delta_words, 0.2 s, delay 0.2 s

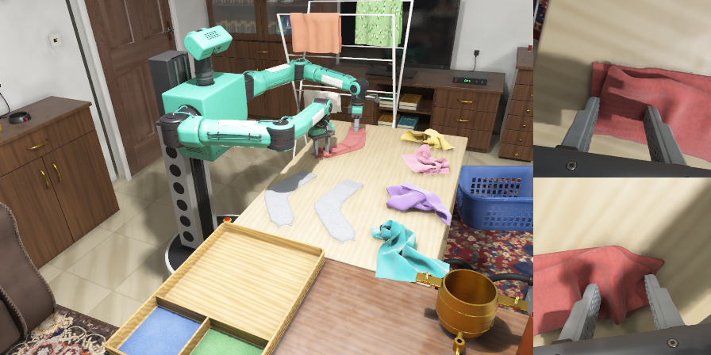R 190 867 1692, 0 100 0, -92 0 -40, 46. L 390 869 1925, -1 100 0, -24 0 -97, 46. Base. Camera 1668, -3 51 86, 100 7 0

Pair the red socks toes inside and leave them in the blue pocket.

R up 40 near 1 open 15 L left 3 up 41 near 1 cw 1 open 13 B500500500
